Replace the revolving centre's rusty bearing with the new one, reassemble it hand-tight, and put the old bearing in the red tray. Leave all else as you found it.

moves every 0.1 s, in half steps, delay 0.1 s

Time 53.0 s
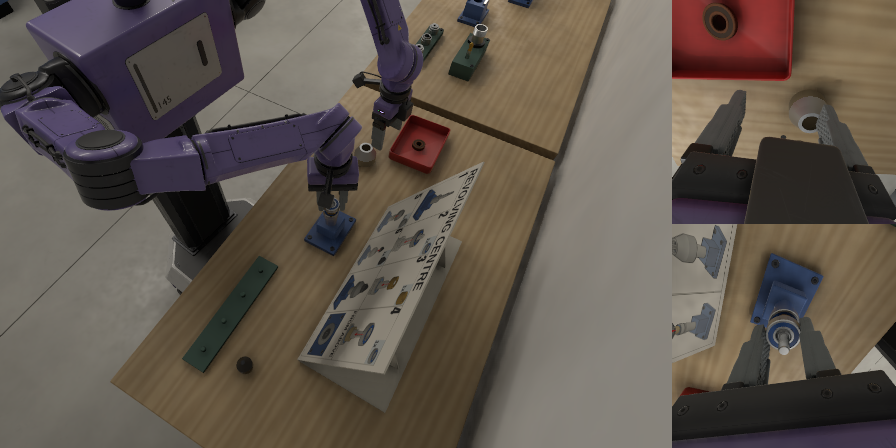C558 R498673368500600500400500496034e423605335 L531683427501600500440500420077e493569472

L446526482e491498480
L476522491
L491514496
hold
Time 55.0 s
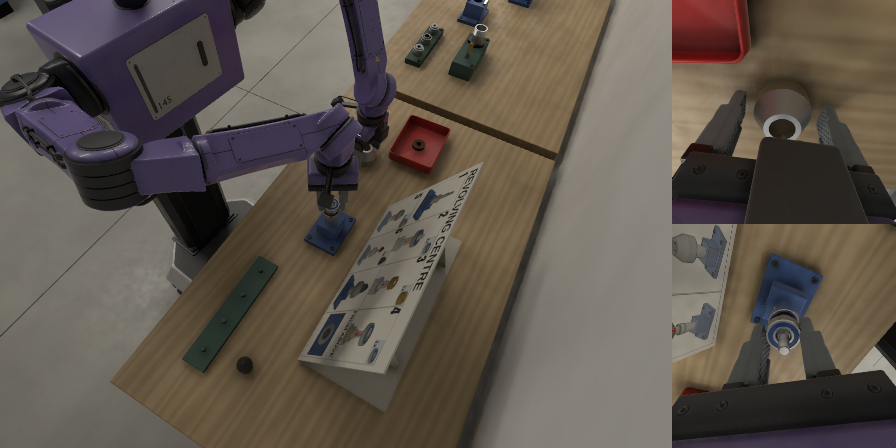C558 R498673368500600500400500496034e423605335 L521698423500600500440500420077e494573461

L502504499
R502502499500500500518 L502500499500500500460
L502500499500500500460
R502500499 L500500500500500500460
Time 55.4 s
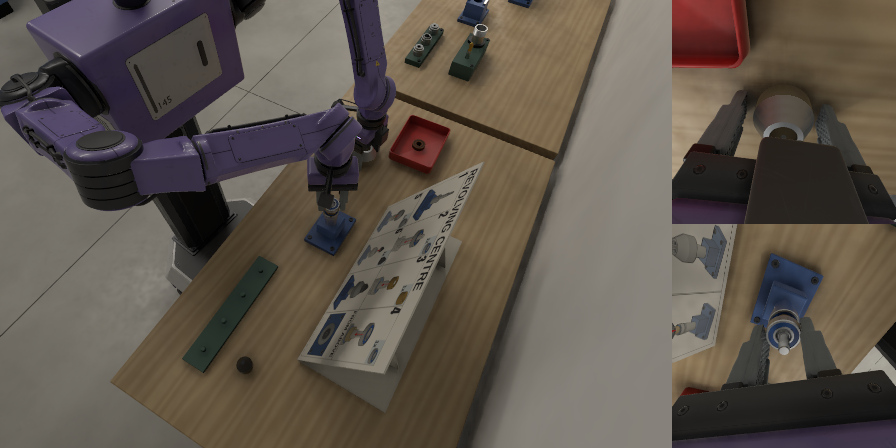C558 R498673368500600500400500496049e423605335 L521699423500600500440500420060e495574461

L500500500500500500490
R500494500 L500496500500500500490
R500476500 L499480498500500500490
R501452497 L498458492
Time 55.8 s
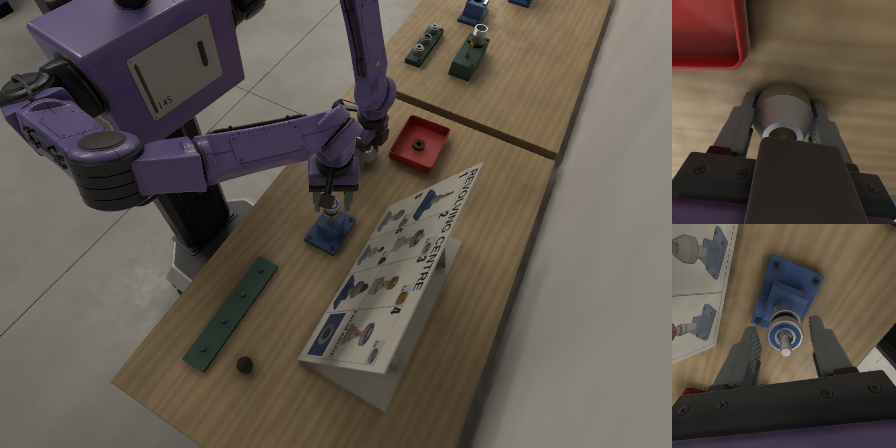C558 R499673368500600500400500496052e423605335 L521699423500600500440500420057e495574461

R494428490 L490430474
R486420476500500500496 L478410453
R469440446e459478468 L468406431
R455472417e443496449 L462410413e458472487
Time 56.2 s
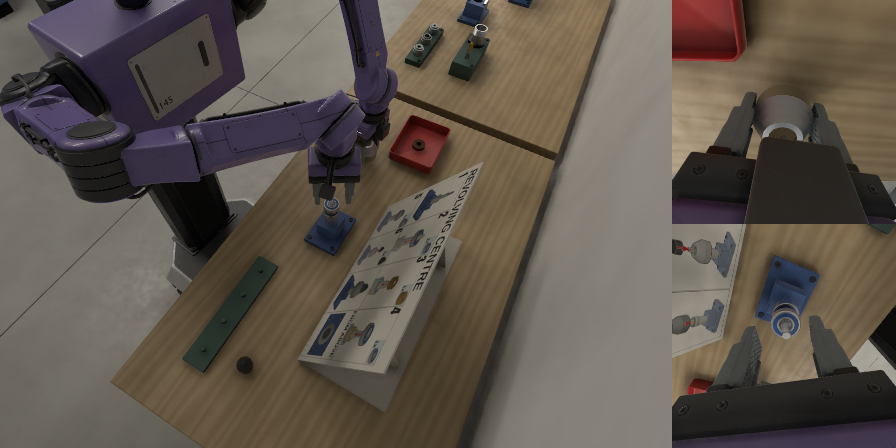C558 R498662365500600500400500496048e419599334 L520688419500600500440500420057e488568462

R445506396500500500500e431512436 L462420404e464482477
R440526387e425520437 L461428400e466490473
R441536389e426526443 L462430402
R442540390e429528448 L463430403
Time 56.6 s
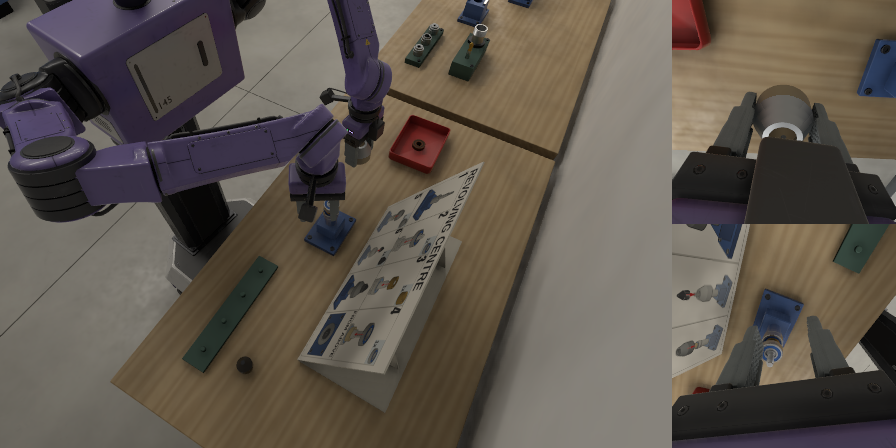C558 R490662351500600500400500496048e410600326 L514676405500600500440500420057e484565459

R442540390e430530455 L464426401
R440540387e430530457 L462424397
R438542383e428532463 L460428394
R435542383e427532468 L458436395
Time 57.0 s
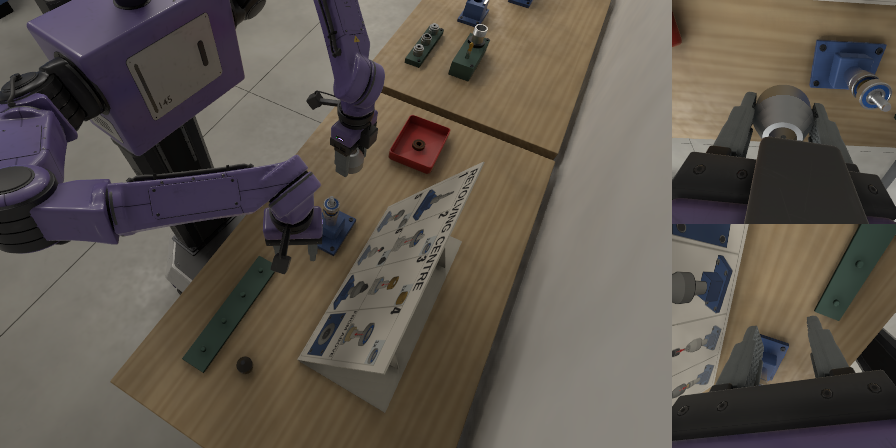C558 R479669330500600500400500496048e395607316 L507663386500600500440500420057e477565451

R436542387e432532474 L460460401
R437542393e435532479 L463488411
R437540393 L472532435
R437542393 L484566461
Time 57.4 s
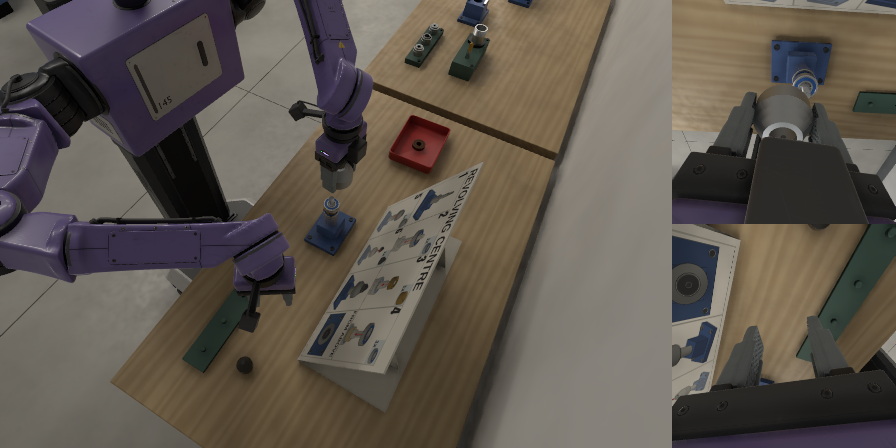C558 R470675313500600500400500496048e387611313 L501657372500600500440500420057e475568443

R440548396 L496574484
R447554408 L500560496
R461552432 L502534503
R476544458
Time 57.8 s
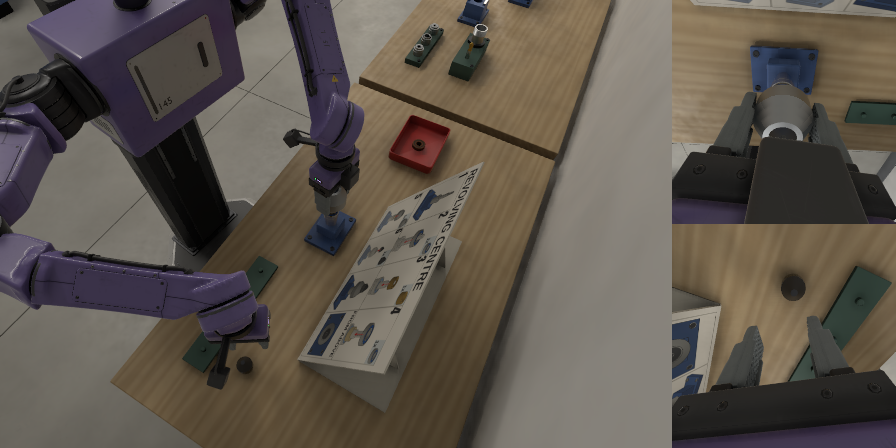C558 R460683296500600500400500496048e379615311 L499668366500600500440500420057e475574437

R489526481
hold
hold
R498500501
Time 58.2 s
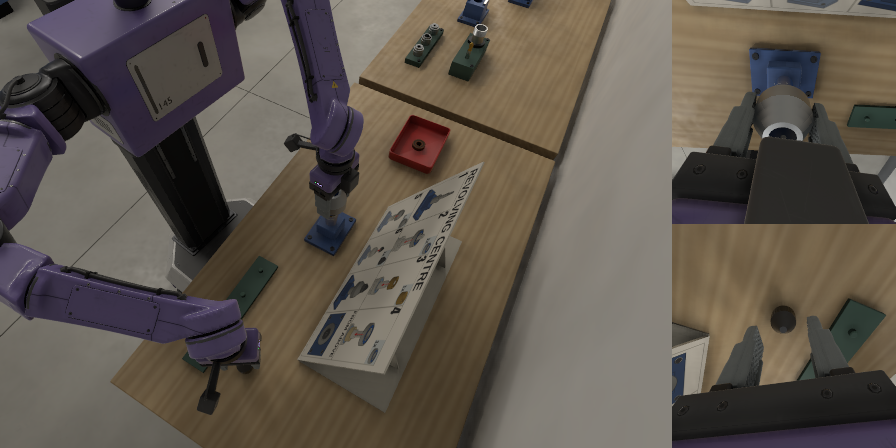C558 R457689290500600500400500496048e377618310 L499670366500600500440500420057e475575436

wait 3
L498496501
R499498503 L497496502
hold
R499498503
